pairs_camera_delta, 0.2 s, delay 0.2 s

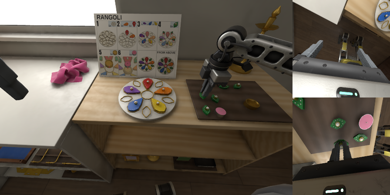R 246 -24 484, 0 69 72, 0 72 -69, 12. L -258 -3 169, 0 69 72, 98 -13 12, 110. Base. Head -10 46. Camera 383, 0 -69 -72

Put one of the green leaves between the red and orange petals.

R: position x=+0 y=-7 z=-7 rotation rx=-0.1 ry=+0.2 rz=+0.2 grip=-12 | L: position x=+0 y=+0 z=+0 | base forward=+0 left=+0 turn_left=+0.0 | head pan=+0.1 tilt=+0.0
